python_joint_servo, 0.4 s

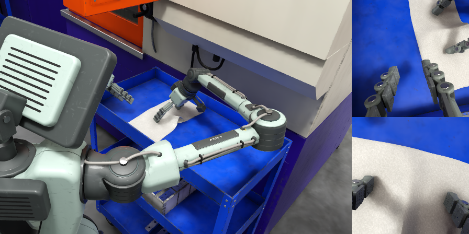R joints 107 71 -113 97 107 -57 -26, 601 -329 738, 32 35 -88, 73 -68 0, 110. L joints 72 12 -64 91 66 -72 32, 599 -169 800, 29 -58 -76, -68 -69 26, 40. Torso joints 203. Camera -370 -254 1450, 80 -9 -60, -4 -99 10
right.servo_j([1.873, 1.231, -1.970, 1.695, 1.868, -0.997, -0.459])
right.gripper.move(0.110)
left.servo_j([1.264, 0.205, -1.110, 1.590, 1.155, -1.257, 0.560])
left.gripper.move(0.040)
torso.move(0.203)

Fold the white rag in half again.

right.servo_j([1.866, 1.231, -1.972, 1.719, 1.848, -0.980, -0.433])
left.servo_j([1.264, 0.204, -1.111, 1.589, 1.155, -1.257, 0.559])
